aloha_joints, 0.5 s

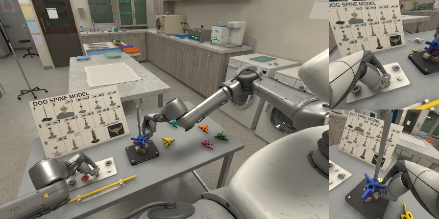R joints 87 37 -98 109 34 -49 115, 639 93 863, -2 36 -93, 98 18 5, 10, tips 16 32 134, 17 69 135, 7 47 80, -11 43 71. L joints 48 90 -83 117 32 -13 96, 581 354 806, 2 -50 -87, -100 -5 0, 9, tips 16 -33 135, 17 -69 136, 7 -47 76, -11 -45 67. Torso joints 627. Base. Camera 20 287 1394, 77 -37 -51, -43 -90 0
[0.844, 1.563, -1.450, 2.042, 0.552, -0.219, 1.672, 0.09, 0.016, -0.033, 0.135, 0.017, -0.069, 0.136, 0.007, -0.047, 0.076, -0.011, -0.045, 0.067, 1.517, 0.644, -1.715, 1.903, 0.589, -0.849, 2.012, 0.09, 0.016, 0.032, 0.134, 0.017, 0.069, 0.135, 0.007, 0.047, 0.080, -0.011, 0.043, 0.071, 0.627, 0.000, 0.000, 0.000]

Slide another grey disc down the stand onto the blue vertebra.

[0.957, 1.601, -1.510, 2.098, 0.648, -0.250, 1.628, 0.00, 0.016, -0.037, 0.134, 0.017, -0.064, 0.134, 0.007, -0.047, 0.077, -0.011, -0.044, 0.067, 1.515, 0.718, -1.716, 1.936, 0.598, -0.817, 1.980, 0.09, 0.016, 0.032, 0.134, 0.017, 0.068, 0.135, 0.007, 0.047, 0.079, -0.011, 0.043, 0.071, 0.630, 0.000, 0.000, 0.000]
